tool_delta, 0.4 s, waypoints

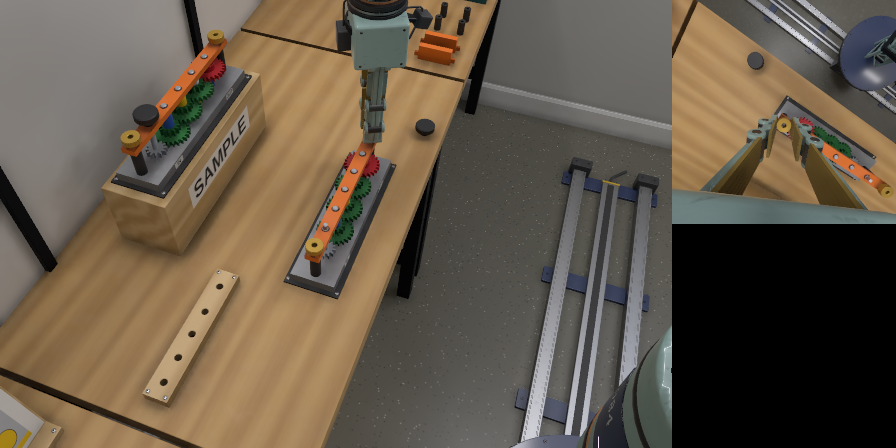R 64 766 839, 1 100 0, 10 0 -100, 26. Camera 878, 0 78 62, 100 0 0

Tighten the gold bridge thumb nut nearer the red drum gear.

R500500500500499577474
